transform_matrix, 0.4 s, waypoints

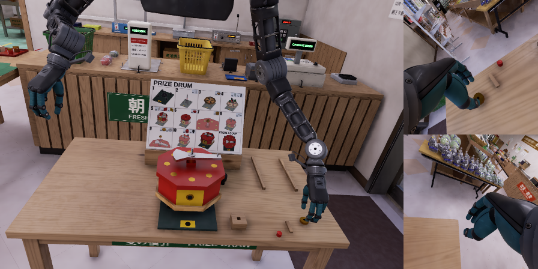R 386 -341 1142, 0 0 -100, 92 -38 0, 22, tips 15 29 124, 24 66 126, 7 65 125, -10 41 66. L 357 514 858, 0 -1 -100, -100 -9 0, 46, tips 15 -16 125, 24 -77 125, 6 -77 125, -10 -40 66. Base. Camera 1110 122 1516, -88 -1 -47, -7 99 10
right matrix: 0.382 0.924 0.001 0.386 0.924 -0.382 0.002 -0.341 0.002 0.001 -1.000 1.142; gripper: 0.022; thumb: 0.015 0.029 0.124; index: 0.024 0.066 0.126; middle: 0.007 0.065 0.125; ring: -0.010 0.041 0.066
left matrix: 0.094 -0.996 0.004 0.357 -0.996 -0.094 -0.008 0.514 0.008 -0.003 -1.000 0.858; gripper: 0.046; thumb: 0.015 -0.016 0.125; index: 0.024 -0.077 0.125; middle: 0.006 -0.077 0.125; ring: -0.010 -0.040 0.066
base: 0.000 0.000 0.000

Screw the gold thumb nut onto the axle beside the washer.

right matrix: 0.388 0.922 0.001 0.387 0.922 -0.388 0.005 -0.341 0.005 -0.001 -1.000 1.142; ring: -0.010 0.040 0.065
left matrix: 0.106 -0.994 -0.001 0.351 -0.994 -0.106 -0.001 0.520 0.001 0.001 -1.000 0.852; thumb: 0.015 -0.015 0.125; index: 0.024 -0.078 0.125
